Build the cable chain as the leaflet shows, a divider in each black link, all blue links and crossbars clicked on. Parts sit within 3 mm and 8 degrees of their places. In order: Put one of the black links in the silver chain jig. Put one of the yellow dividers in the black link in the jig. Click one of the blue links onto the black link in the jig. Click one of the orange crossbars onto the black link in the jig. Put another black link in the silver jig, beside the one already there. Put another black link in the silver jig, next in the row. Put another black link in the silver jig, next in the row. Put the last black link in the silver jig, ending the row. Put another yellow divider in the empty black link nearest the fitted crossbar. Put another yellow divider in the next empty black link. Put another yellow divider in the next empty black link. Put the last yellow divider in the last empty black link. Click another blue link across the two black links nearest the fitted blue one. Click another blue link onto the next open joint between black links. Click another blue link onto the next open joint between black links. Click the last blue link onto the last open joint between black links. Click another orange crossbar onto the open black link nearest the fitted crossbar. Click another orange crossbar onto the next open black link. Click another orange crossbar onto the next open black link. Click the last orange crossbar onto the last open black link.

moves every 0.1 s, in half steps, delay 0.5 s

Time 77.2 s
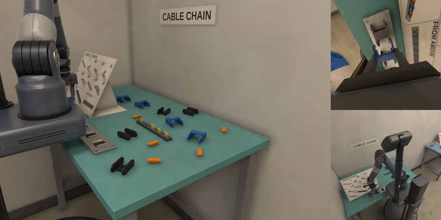C520 R381592523500600499580500561051e389455490

hold
hold
hold
hold
hold
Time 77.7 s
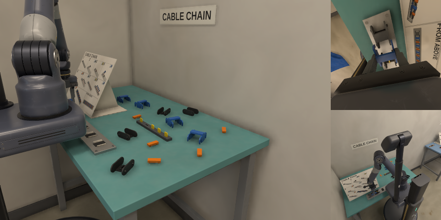C520 R380593523500600500579500561051e389456491

R503498500
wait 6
R498508499
R497516498
R498520499
R501522498
R501524498
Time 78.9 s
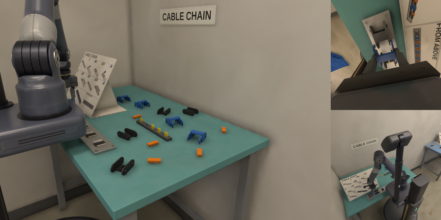C520 R381593523500600500579500561051e389456491

R500524500
R500520500
R501514498
R501516498
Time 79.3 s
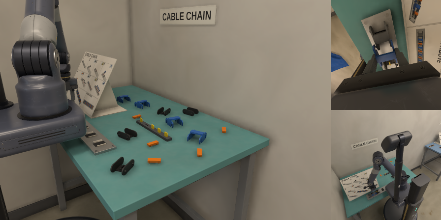C520 R380598523500600500579500561051e388459495

R501522498
hold
hold
R501512498
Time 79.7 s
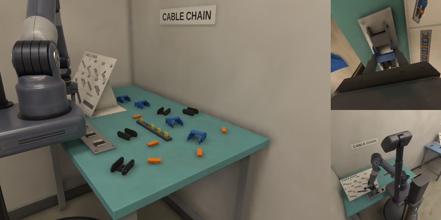C520 R380601523500600500579500561051e387462498

R501504498
R500498497
R501494498
R501492498
hold
